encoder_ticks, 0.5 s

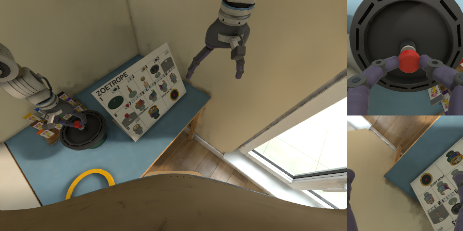R joints 123 8 -103 88 -84 32 77, 392 -118 1103, 0 0 -100, 0 100 0, 126, tips 0 -74 146, 0 74 147. L joints 104 58 -124 108 -66 -1 59, 343 398 885, 0 -1 -100, -19 98 -1, 21, tips 0 24 145, 0 -13 146. Torso joints 537. Base. Camera 86 3 1390, 50 0 -86, 0 -100 0
3452,2143,875,3044,1094,2417,2927,126,0,-74,146,0,74,147,3227,2705,637,3278,1302,2041,2722,21,0,24,145,0,-13,146,537,0,0,2048

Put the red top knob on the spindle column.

3454,2144,876,3044,1093,2419,2926,126,0,-74,146,0,74,147,3234,2710,632,3286,1298,2041,2021,6,0,-9,129,0,31,113,536,0,0,2048
